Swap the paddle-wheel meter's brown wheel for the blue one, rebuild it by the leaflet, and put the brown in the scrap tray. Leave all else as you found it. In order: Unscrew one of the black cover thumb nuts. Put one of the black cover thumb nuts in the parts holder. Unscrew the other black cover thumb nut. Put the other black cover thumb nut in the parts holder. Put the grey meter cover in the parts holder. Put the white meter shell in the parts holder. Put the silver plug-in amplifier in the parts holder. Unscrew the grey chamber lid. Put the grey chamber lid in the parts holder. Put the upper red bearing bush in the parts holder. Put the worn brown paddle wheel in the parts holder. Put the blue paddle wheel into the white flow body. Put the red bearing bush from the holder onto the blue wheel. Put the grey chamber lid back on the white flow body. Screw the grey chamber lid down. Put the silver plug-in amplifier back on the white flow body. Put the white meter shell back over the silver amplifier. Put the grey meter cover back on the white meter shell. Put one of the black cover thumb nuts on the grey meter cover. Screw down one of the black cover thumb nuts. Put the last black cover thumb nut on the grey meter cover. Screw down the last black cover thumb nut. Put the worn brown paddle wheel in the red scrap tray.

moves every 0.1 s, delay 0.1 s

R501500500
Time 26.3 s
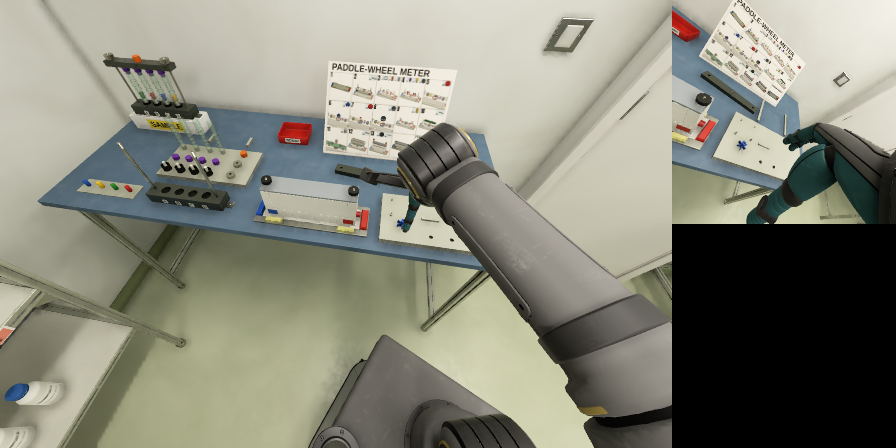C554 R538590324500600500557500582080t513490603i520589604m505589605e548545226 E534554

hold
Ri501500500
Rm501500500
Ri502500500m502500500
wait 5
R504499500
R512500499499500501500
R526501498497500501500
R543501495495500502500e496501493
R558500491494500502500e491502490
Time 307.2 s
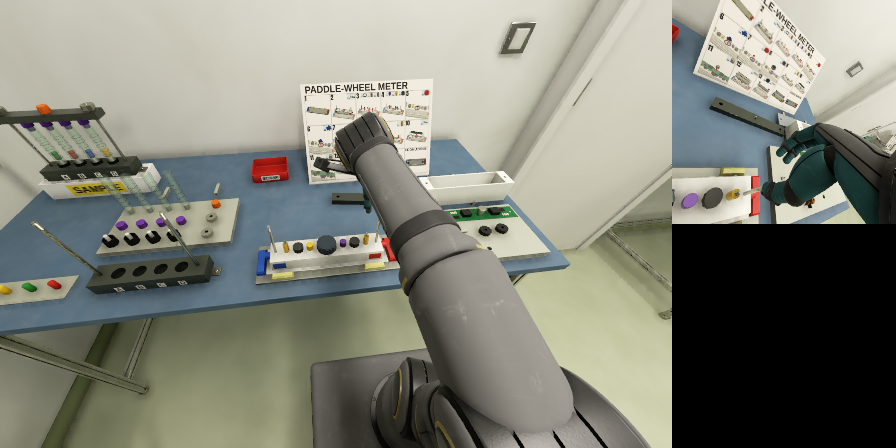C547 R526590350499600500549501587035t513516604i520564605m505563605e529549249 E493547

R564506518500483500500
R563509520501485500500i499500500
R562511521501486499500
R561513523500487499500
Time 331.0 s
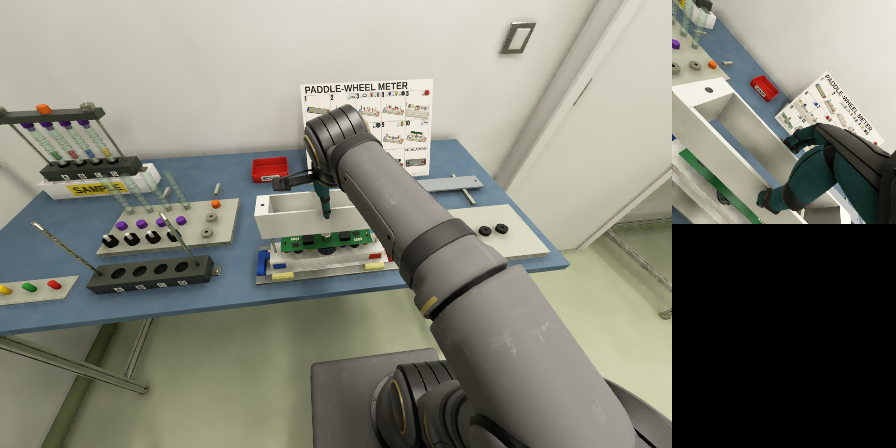C547 R494584343501600499488501599052t512507604i520572605m505572605e534549248 E493547

R500502500
R500509500
R500514501
R500512501
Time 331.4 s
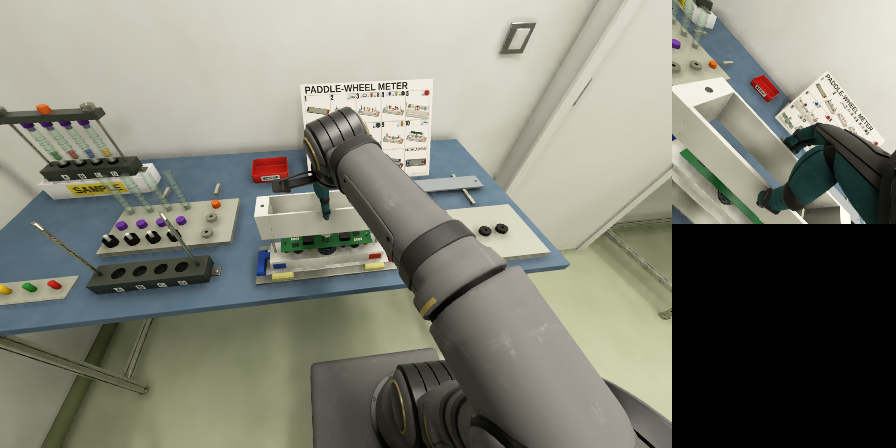C547 R494586342501600499488501599052t512507604i520572605m505572605e534549247 E493547

R500506501
hold
hold
hold
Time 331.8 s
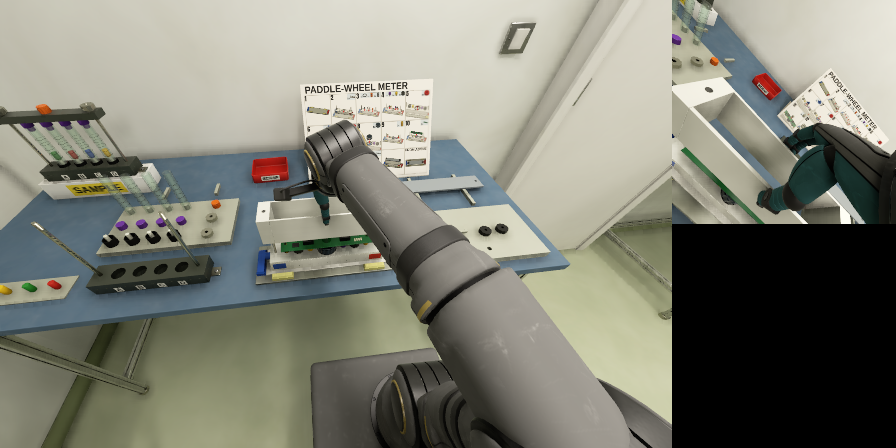C547 R494589343501600499488501599052t512507604i520572605m505572605e533549247 E493547

R501504500500499500500t502522497i500489500
R502511500
R502520500
R501526501
R500529501
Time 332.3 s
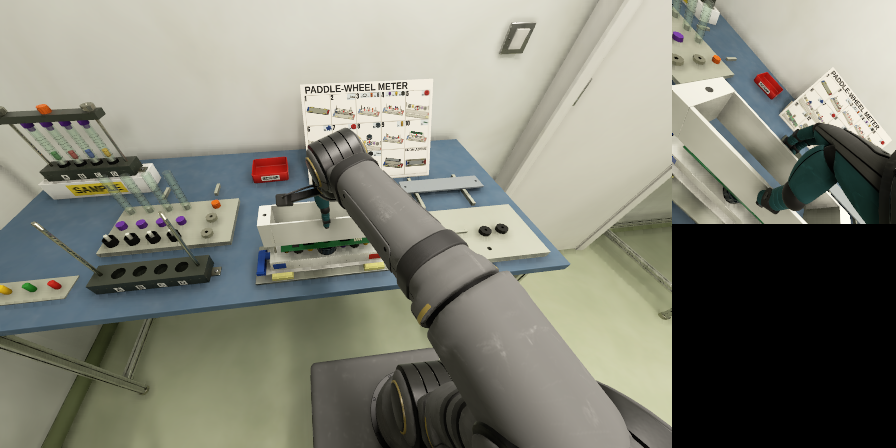C547 R494593342501600499487501599052t513507604i520572605m505572605e534549246 E493547

R500528501
R501524500
R501518500
R501512501
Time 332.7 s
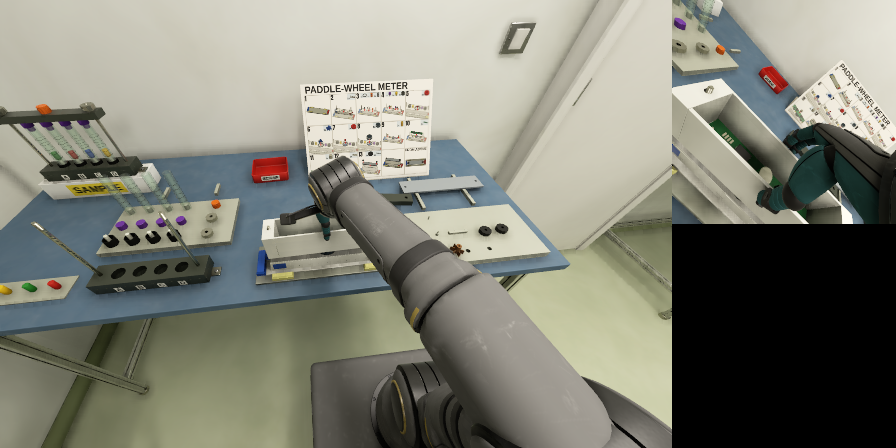C547 R494603342501600499487501599052t513507604i520572606m505572605e533549247 E493547

R501507501
R501504501
hold
hold
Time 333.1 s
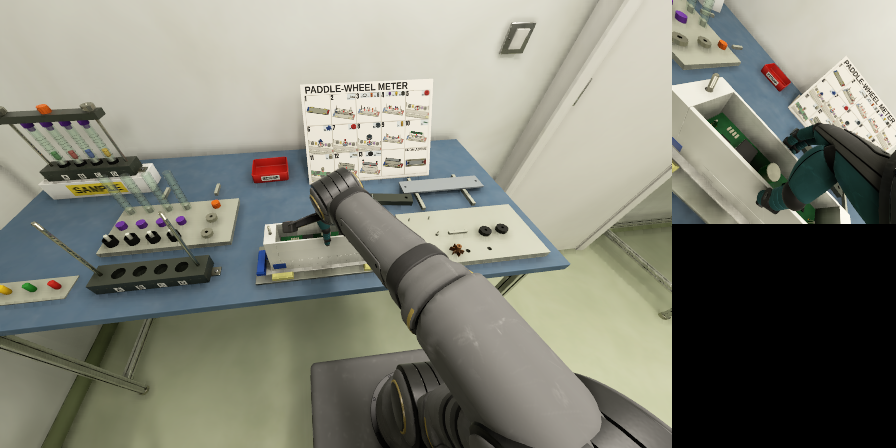C547 R494605342501600499487501599052t513507604i520572606m505572605e533549247 E493547

Rt501517498i500492500m499492499
Rt500506500i500497500m500497500
Rt500499500i500501500m500501500
Rt500499500i500501500m500501500
Rt500498500i500502500m500502500
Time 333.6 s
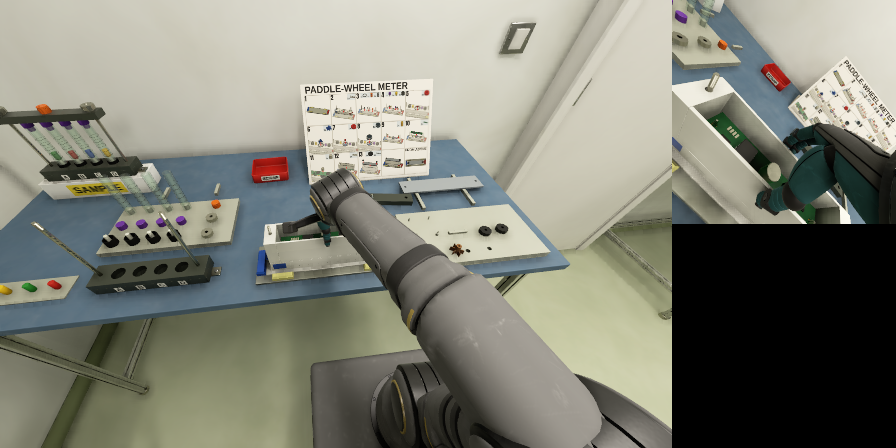C547 R494605342501600499487501599056t513505604i521574605m505574605e533549247 E493547

Rt500498500i500502500m500502500
Rt500494500i500506500m500506500
Rt500493500i500507500m500506500
Ri499504500
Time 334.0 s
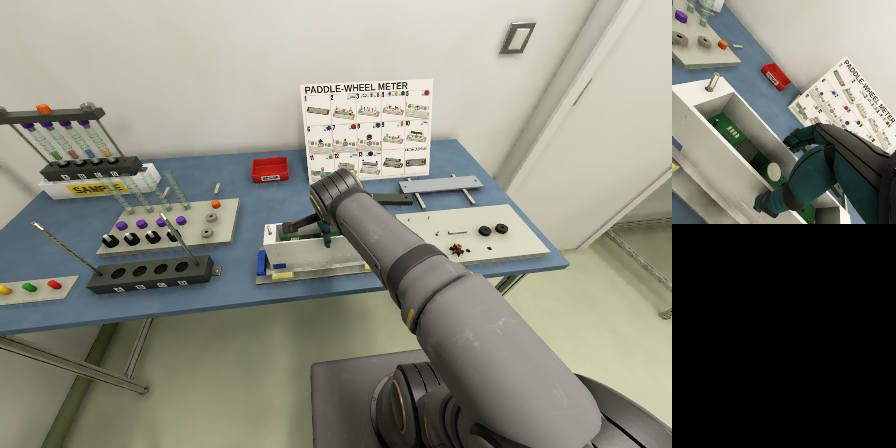C547 R494605342501600499487501599066t513500605i521579606m505579605e533549247 E493547

hold
hold
R500495501
R500490501t500501500
R500480501
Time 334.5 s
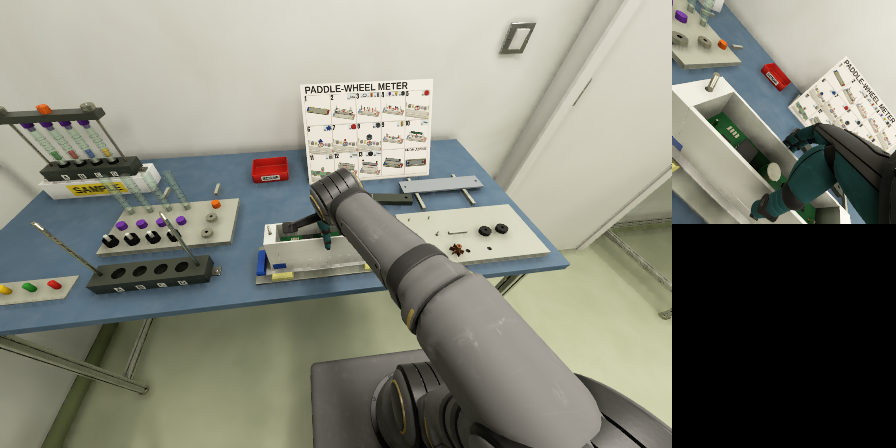C547 R494604343501600499487501599070t513497604i520580606m506581605e533549247 E493547

R502472501t500499500i500501500m500501500
R508463504t500499500
R518461509
R534471519
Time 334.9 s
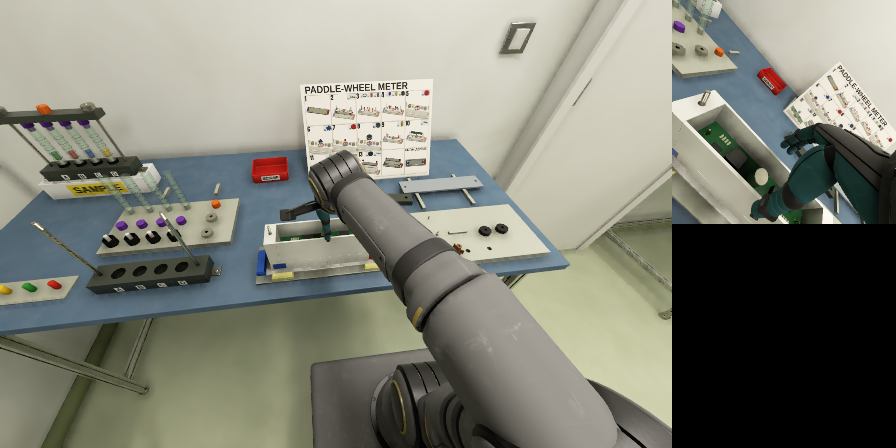C547 R495595343501600500487501599072t513497604i520581606m506581605e534549247 E493547

R549485527
R558496532
R561500533
R562501533501501500500
